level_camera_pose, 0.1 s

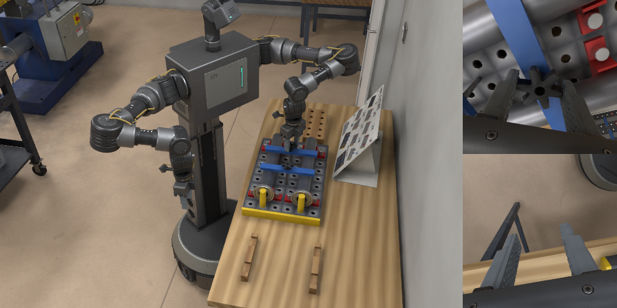R -207 1222 1204, 0 100 0, 23 0 97, 46. L 219 1239 1536, 0 100 0, 75 0 66, 47. Base. Camera 2238, -2 64 77, 100 3 0
R448805551500600500523500597046 L555810634500600500575500566047 B500500500

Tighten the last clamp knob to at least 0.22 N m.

L555809634500600500575500566059
